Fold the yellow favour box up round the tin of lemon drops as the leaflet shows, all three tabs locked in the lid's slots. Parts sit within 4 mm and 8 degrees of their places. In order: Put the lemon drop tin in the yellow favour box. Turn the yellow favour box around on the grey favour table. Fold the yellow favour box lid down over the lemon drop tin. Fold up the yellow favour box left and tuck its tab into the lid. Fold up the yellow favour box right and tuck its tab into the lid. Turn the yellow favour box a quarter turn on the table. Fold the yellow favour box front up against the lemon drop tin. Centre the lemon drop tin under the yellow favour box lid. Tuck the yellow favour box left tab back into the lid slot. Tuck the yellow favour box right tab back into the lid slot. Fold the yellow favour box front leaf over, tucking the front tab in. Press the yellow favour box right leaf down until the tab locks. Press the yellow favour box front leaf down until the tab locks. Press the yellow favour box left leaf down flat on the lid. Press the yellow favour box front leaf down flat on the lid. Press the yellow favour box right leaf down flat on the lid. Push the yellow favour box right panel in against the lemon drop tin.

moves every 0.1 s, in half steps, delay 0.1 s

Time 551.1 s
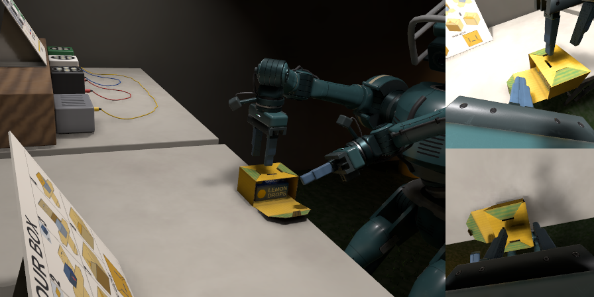C521 R531598489500600500460500591050e560562557 L554600463414548482505543590000e640534420

R494498513500500500482 L508518461477524490500e540528455
R494498516 L505520464477524490500e533528463
R495498517500500500483 L501522469478522491500e528526469
R495500514 L500522470478522491500e525526474
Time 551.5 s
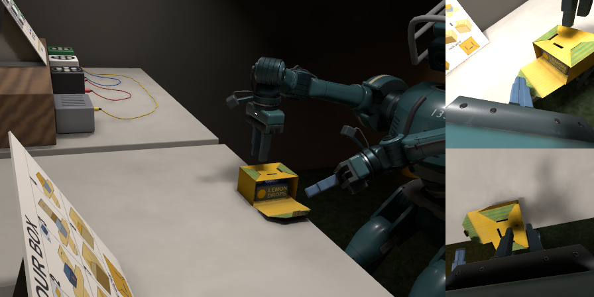C521 R530597492500600499460500591028e560562559 L555603456415551489521554581000e646539413

R497500513500500500487 L500522473478524491500e523524477
R497500513 L496526475477524490500e516522482
R494504513500500500494 L492532479478522491500e505524486
R494508513 L489536485485516492500e498532487
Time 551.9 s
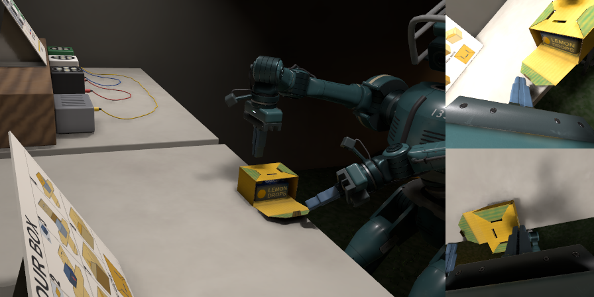C521 R529597495500600499460500591002e559562562 L555608450416555494538564567000e650544408

R496508510 L491534489493508496500e496538486
R498508506 L494526492496504499500
R497506503 L497518495e498524493
R499504501
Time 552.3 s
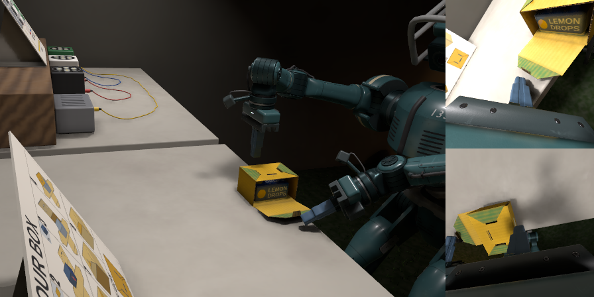C521 R529599497500600499459500591000e558563564 L553615447418557497545568558000e650550406

hold
hold
hold
R501502501
R501504501
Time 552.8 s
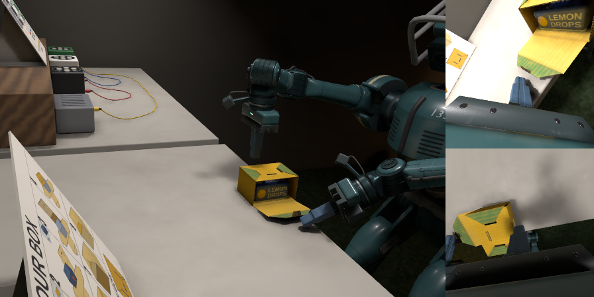C521 R528599497500600499459500591000e558563564 L553616447418557497545568558000e650552405

R499510501
R497514500
R500518500 L499502501499500499500e499508499
R501520499 L496504504
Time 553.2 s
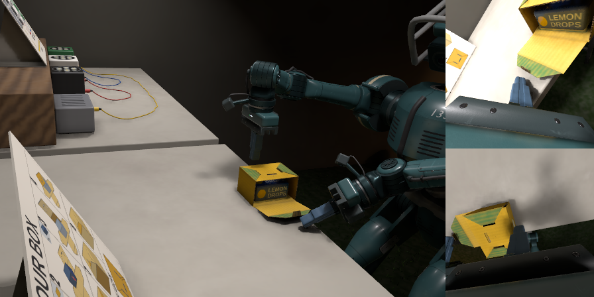C521 R528602497500600499459501591000e558565565 L553616447418557497545568558000e650552405

R503520497 L495506506499500499500e491514498
R502516494 L495506509496500499500
R502510494 L495504512e489514501
L495500514
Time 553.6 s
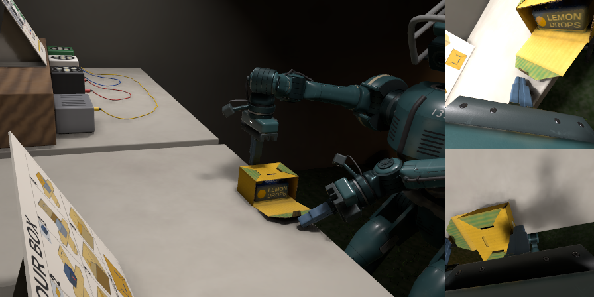C521 R529605497500600499460500591000e558566565 L552617448419558496546569557000e648554405

L495494512504500501500e497516497
L495488512506502502500
L496486507510500504500
R500502500 L498484509512500505500
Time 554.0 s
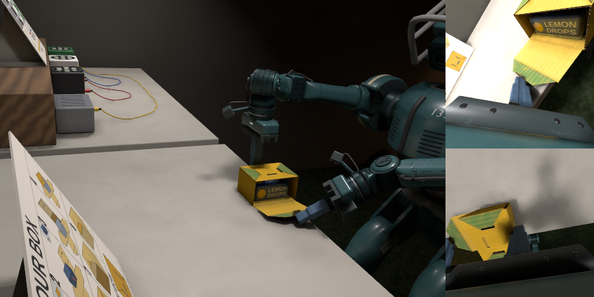C521 R529605496500600499459501591000e558566564 L551616451418557497545568558000e647557405

L498484509512500505500
L498484509509500505500
L496484510506498505500
L495484512505498507500
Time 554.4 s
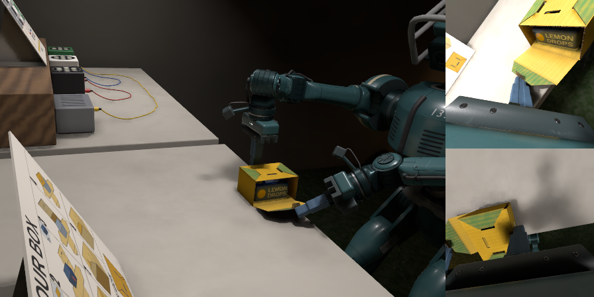C521 R529606496500600499460500591000e558567564 L551612452416555501543565563000e649558404

L495486512503498505500
L496486510502498504500
L495488512502498504500
L495488512
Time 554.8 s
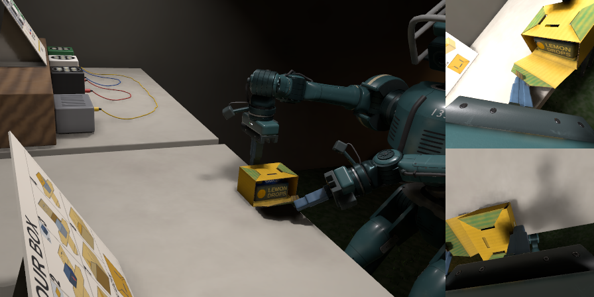C521 R529606496500600499459500591000e558567564 L550609454414552501539565565000e648558404

L496490507503500503500
L497492503
L499498501
hold
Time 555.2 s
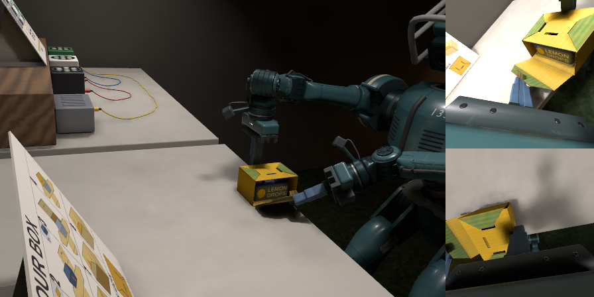C521 R529605496500600499459500591000e558567564 L549607456413550501538565566000e647558405

hold
hold
L500498500499500501500
L497494503497498500500
L496488507496498502500
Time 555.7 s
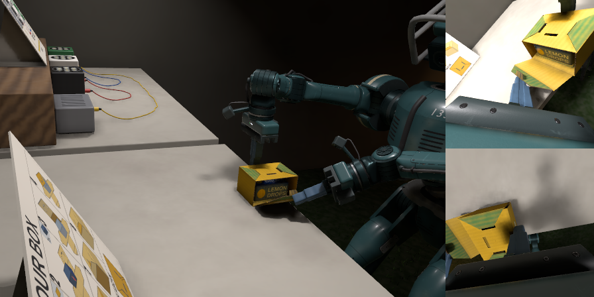C521 R529605496500600499459500591000e558567564 L549607456413550500537565566000e646558405

L495484512495496503500
L495482514492496503500
L493480517489496504500
L491480519489496504500
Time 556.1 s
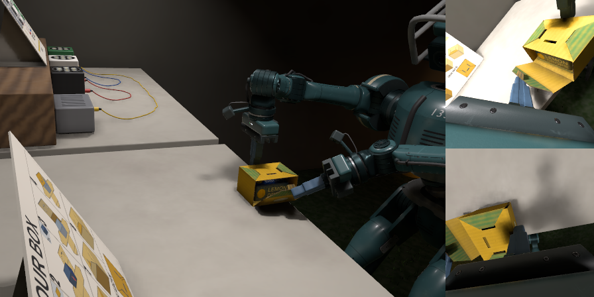C521 R529605496500600500459500591000e558567564 L548603459412548495534570563000e643556408

L493482520489494504500
L491484522488494505500
L489486525486496504500
L489488525486496504500e466482532
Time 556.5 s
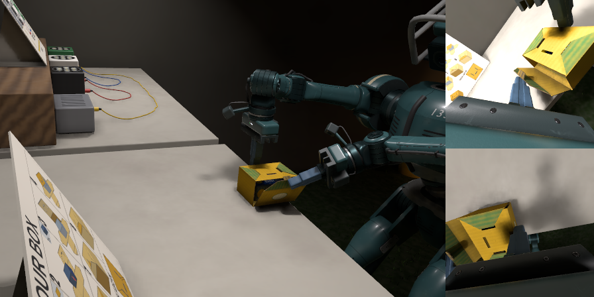C521 R529605496500600500459500591000e558567564 L546600463411545488530575558000e638554411

L490490523487496502500
L491492522486496501500
L491494522485496502500
L490496523485496502500
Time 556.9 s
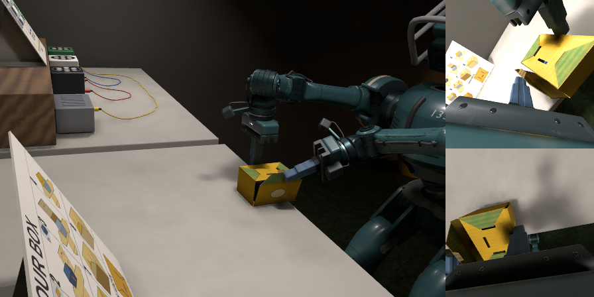C521 R529605496500600500459500591000e558567564 L544598468411542482528581551000e631551417

L492496525485498502500
L491496522486498504500
L493498517487498502500
L494500513490498499500
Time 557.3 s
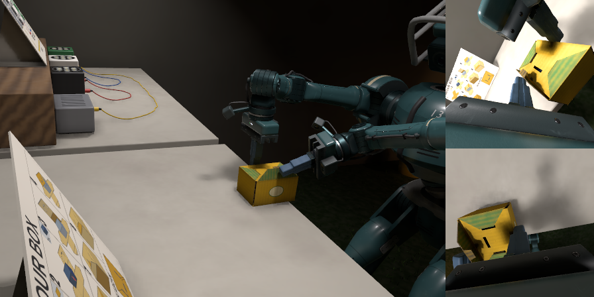C521 R529605496500600499459500591000e558567564 L542597473411537475524587542000e624549425

L496502510493498499500
L496502510493500499500
L496504510493500499500
L495504509494502498500
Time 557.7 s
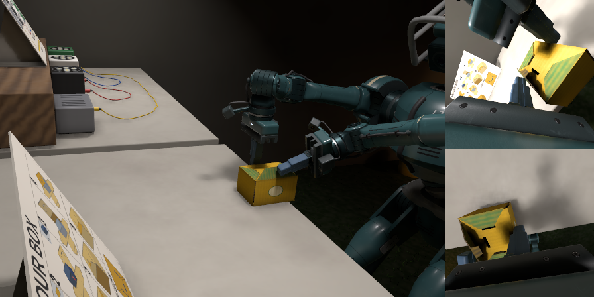C521 R529605497500600500460500591000e558567564 L541597474411536472525589538000e622549428

L496506507496502499500
L498504506496500499500
L500504506
hold
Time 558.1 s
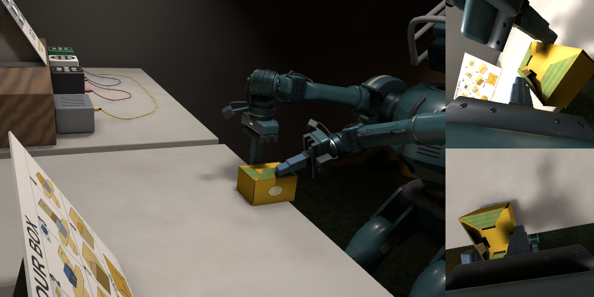C521 R529605497500600500460500591000e558567564 L541598475412536470525590534000e620548430

hold
L499502504501502499500
hold
L499500507499502499500
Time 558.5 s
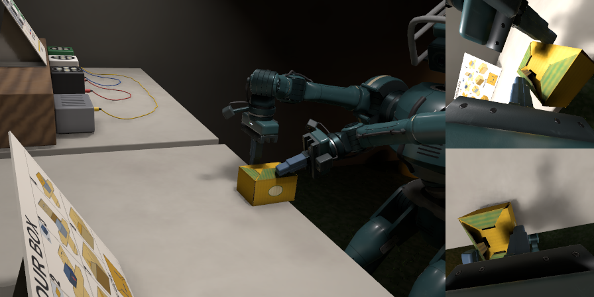C521 R529605497500600500460500591000e558567564 L541598475412536470526590534000e620548430

L496498510
L497496513497502497500
L498498511497502497500
L498498511496502499500
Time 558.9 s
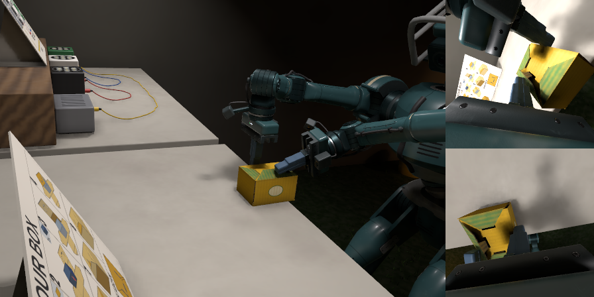C521 R529605497500600500460500591000e558567564 L540598477412537470527591532000e619548432

L498500509496500499500
L495498509496500499500
L495498509497500497500
L495500509496500496500e495490514
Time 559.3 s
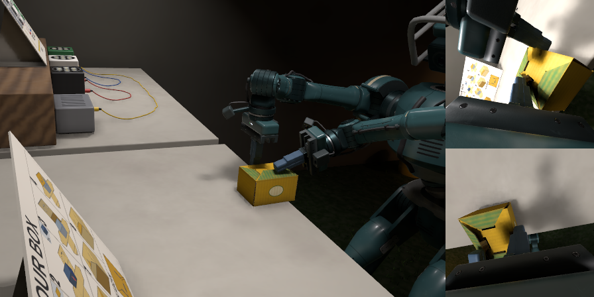C521 R529605496500600500459500591000e558567564 L540597479412537469528592529000e618547434

hold
L499500501497500500500
hold
hold
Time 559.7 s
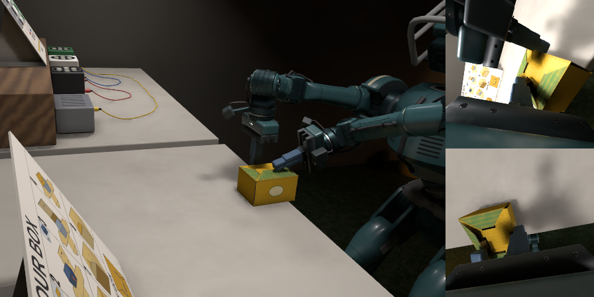C521 R529605496500600500459500591000e558567564 L539597480413537468529592527000e617546436

L500502497
hold
hold
hold
hold
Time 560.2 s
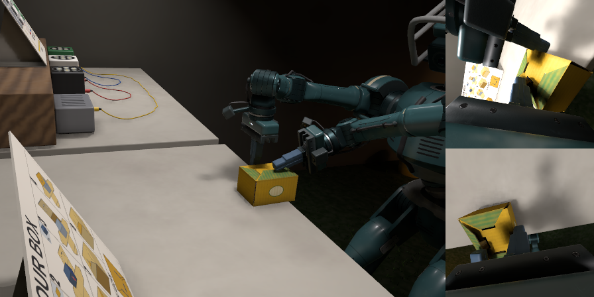C521 R529605496500600499459500591000e558567564 L539597480413537468529592527000e617546436

hold
L500502497
L498502496499500499500
hold
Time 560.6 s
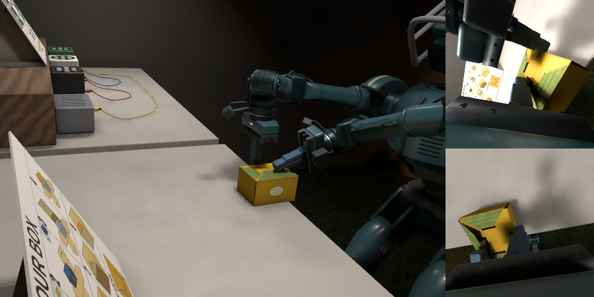C521 R529605496500600499459500591000e558567564 L539597479413537468529592527000e617546436

L499502499499500499500
hold
L501502499499500499500
hold
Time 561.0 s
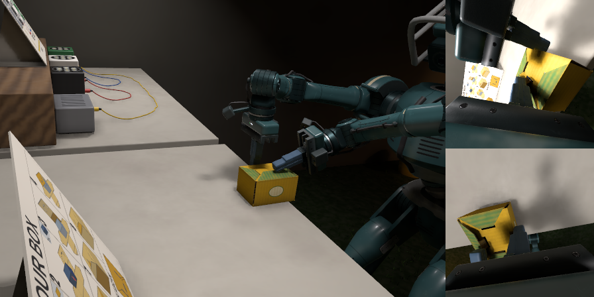C521 R529605496500600499459500591000e558567564 L539598479413537468529592526000e617546436

hold
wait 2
L500502503
L500502503499500499500
L500502503
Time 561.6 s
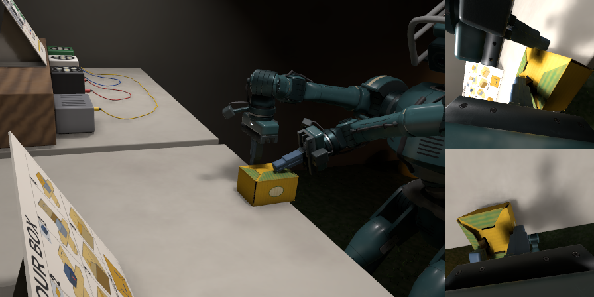C521 R529605496500600499459500591000e558567564 L539598479413537468530592526000e617546436

L499504501497500497500
L499504501
L499506501496500499500
L499506501496500499500
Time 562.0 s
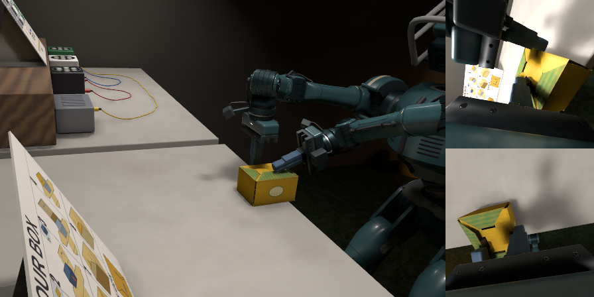C521 R529605496500600499459500591000e558567564 L539598480413537467531592524000e617546437

L499506501
L499504501497500497500
L499504501
hold
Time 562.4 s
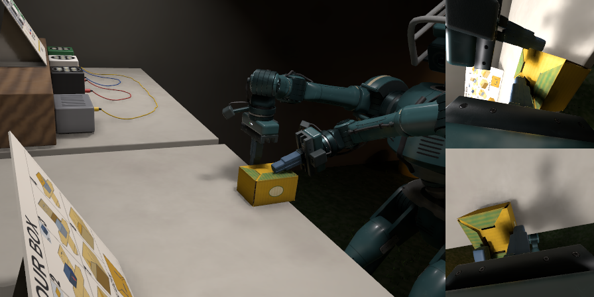C521 R529605496500600499459500591000e558567564 L539599480414537466532592522000e616546438

L500502500499500499500
hold
hold
hold
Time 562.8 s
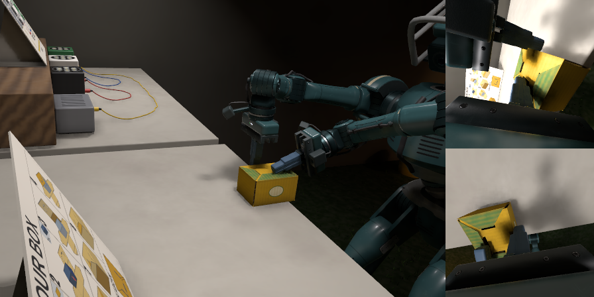C521 R529605496500600499459500591000e558567564 L539600480414538466532592520000e616546439

hold
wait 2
L499502501497500500500
L499504501496500499500
L500504500
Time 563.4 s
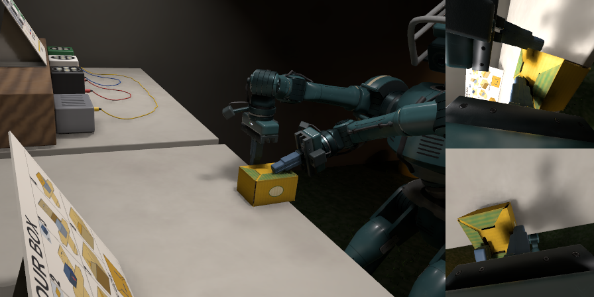C521 R529605496500600499459500591000e558567564 L539600480414537465532593520000e616546439

L501504499499500499500
L501504499499500499500
hold
hold
hold
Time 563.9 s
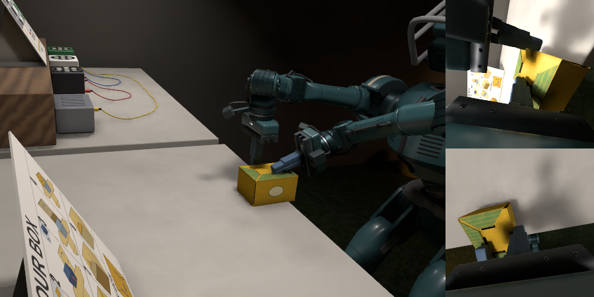C521 R529605496500600499459500591000e558567564 L539600480414537465533593518000e615546440

hold
hold
L501502499
L501500499
L501498499
L501494499
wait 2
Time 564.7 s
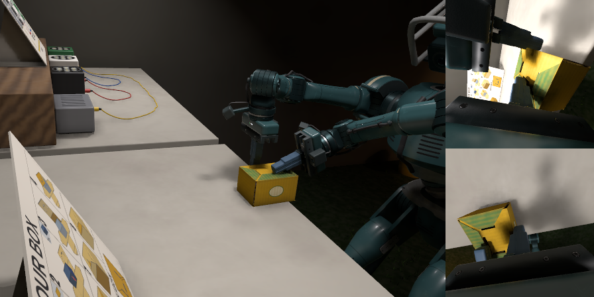C521 R529605496500600499459500591000e558567564 L539599480414537465533593518000e616546439

L499498501
hold
hold
L500500500499500499500
hold
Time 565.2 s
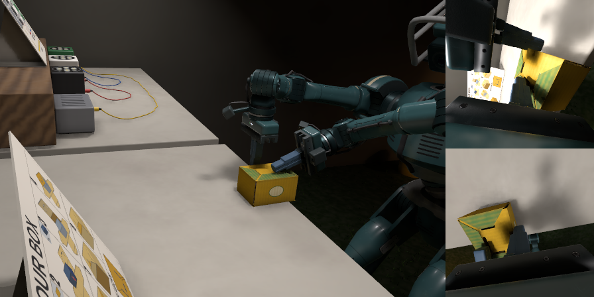C521 R529605496500600499459500591000e558567564 L539599480414538465533593518000e616545439

hold
R499498501 L500498500
R499494504 L501494501
R498484509 L506486502499498499500
R498476511 L509480505498498496500
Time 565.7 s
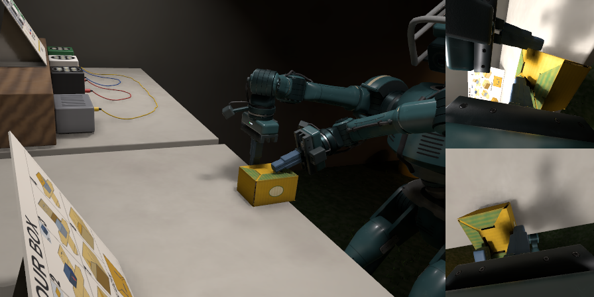C521 R529605497500600500459500591000e558567565 L539598480415538464534593517000e616545440

R497466513 L515482510498500496500
R495460514 L522490514500500494500
R494456513 L529496518
R492460515500502500515e503472503 L532498521501500496500
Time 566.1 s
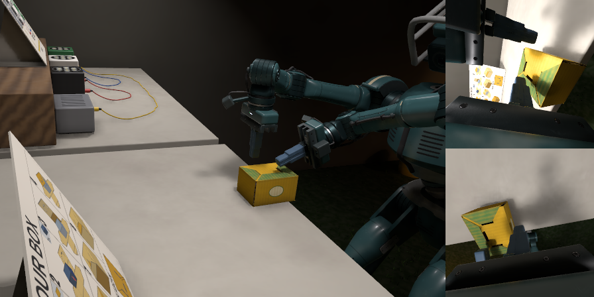C521 R528598499500600499459500591000e558564566 L542595482416540464536592517000e617542440

R495466512 L535500521501500496500
R496474510500500500529e503476505 L535500521501500496500
R498478509 L534502522501500496500
R496480510500500500527e503478505 L530504524501500496500
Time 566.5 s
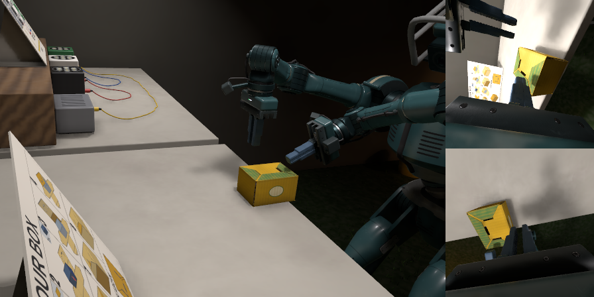C521 R527591502500600499460501592017e559559567 L549595486417543464539590517000e617541442

R495480512 L527512524502500494500
R494480513500500500523 L525518520
R497478513 L521528519504500496500e490506518
R499478513500500500519e505480507 L517532517502500494500
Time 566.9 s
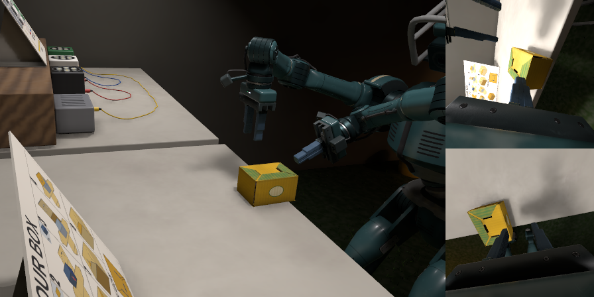C521 R526587504500600499460501592052e559555568 L555597491418546465542589519000e615541444

R497478513 L509536511
R495480514500500500519e505478507 L504542504501500496500
R495482514 L499542501502500494500
R495482514500500500519 L497542503
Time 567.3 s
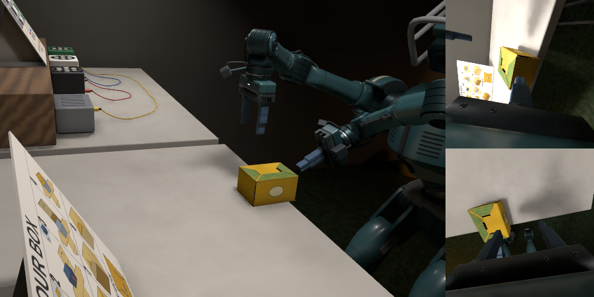C521 R525582507500600499460501592085e560551570 L557606493420549465545587520000e612545447

R495482514 L496540502501500496500
R495482514500500500513e503484508 L496538499503500497500
R498484514 L493530496503500497500
R501488511500500500503 L491524495
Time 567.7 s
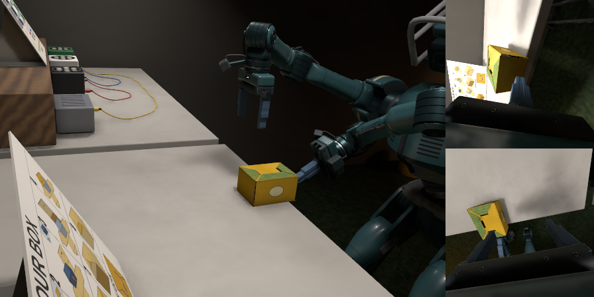C521 R524579510500600499460501592107e561549571 L557613494422552466547586521000e610548448

R499494507 L493516496
R499496504 L497510497
hold
L499500499
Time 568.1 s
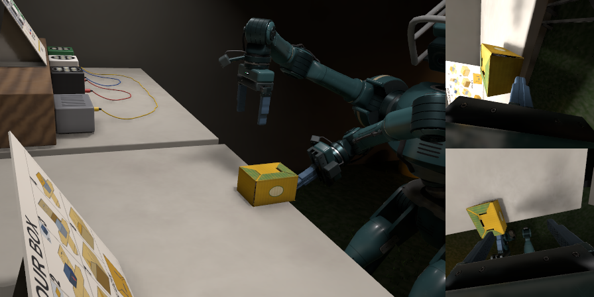C521 R524577512500600499460501592110e561548573 L555617493422553466548585522000e610551447

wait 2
L500500500
hold
R501500499501500501497
R505502497
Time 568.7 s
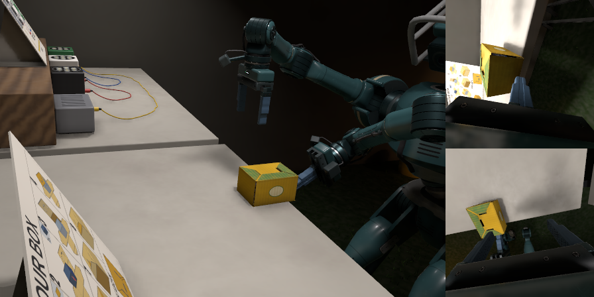C521 R524577512500600499460501592110e561548573 L555617493422553466548585521000e610551447

R508504494499500501492
R509506487497500503500
R512508481498500506487
R517510475498500506500
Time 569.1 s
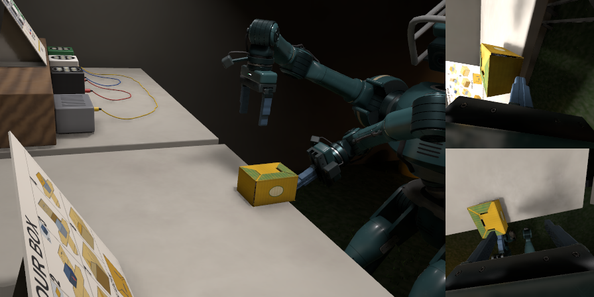C521 R526578510498600499460500592095e561548573 L555617493422553466548585521000e610551447

R518512476496500507482
R520514475496498507500
R520516475496498507482
R521516473496500507500
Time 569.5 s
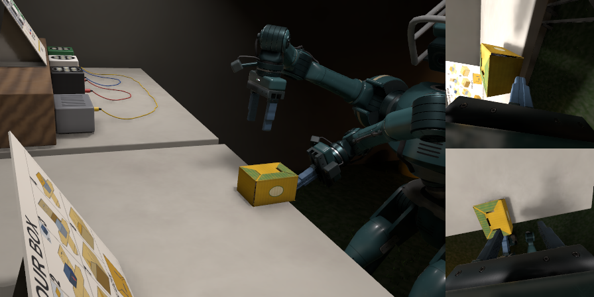C521 R530580505493600497459500591069e560549573 L555617493422553466548585521000e610551447

R521516473496500507482
R521516473496500507500e500498497
R522518472498500506482
R524520470498500506500
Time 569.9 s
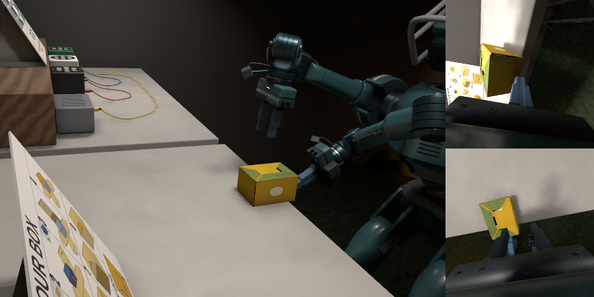C521 R535584498487599494459500591037e560550572 L555617493422553466548585521000e610551447

R525524469498500506482
R525522469
R524522470497500503484
R520524475498500506500
